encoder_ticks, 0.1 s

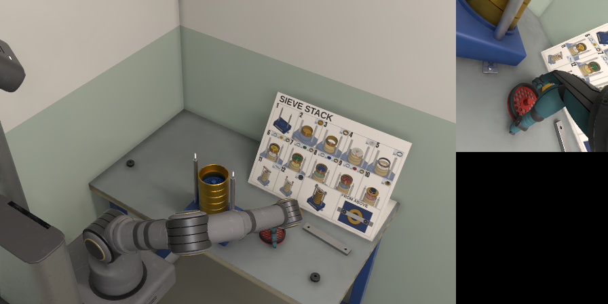R joints 91 56 61 95 -12 48 -78, 432 -243 14, 0 0 -100, 77 64 0, 81, tips 13 -13 102, 18 92 103, 3 91 105. Torso joints 427. Base. Camera -506 -713 1207, 63 42 -65, 56 -83 1
3081,2681,2741,3127,1909,2589,1155,81,13,-13,102,18,92,103,3,91,105,427,0,0,2048

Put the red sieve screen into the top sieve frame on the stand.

3083,2676,2745,3128,1911,2592,1158,81,13,-13,103,18,92,104,4,92,105,427,0,0,2048
